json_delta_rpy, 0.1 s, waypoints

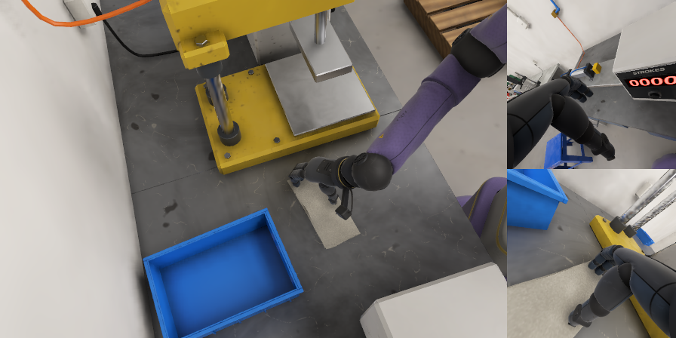R 263 -564 16, -1 -5 -100, -11 -99 5, 75, tips 17 -9 104, 26 81 107, 7 81 107. L 348 -41 250, 0 0 -100, -100 0 0, 83, tips 17 11 104, 26 -92 107, 7 -92 107. Camera 618 -421 868, -35 -30 -89, -48 87 -11

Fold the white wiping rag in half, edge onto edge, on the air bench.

{"right": {"position": {"x": 0.7, "y": -6.0, "z": -0.7}, "rotation": {"roll": 0.1, "pitch": 0.1, "yaw": 1.3}, "grip": 1.00, "thumb": {"thumb_x": -1.0, "thumb_y": -3.6, "thumb_z": -1.0}, "index": {"index_x": 0.0, "index_y": 7.1, "index_z": 0.0}, "middle": {"middle_x": 0.0, "middle_y": 7.1, "middle_z": 0.0}}, "left": {"position": {"x": 0.3, "y": -0.1, "z": -0.1}, "rotation": {"roll": -0.1, "pitch": -0.1, "yaw": 0.0}}}
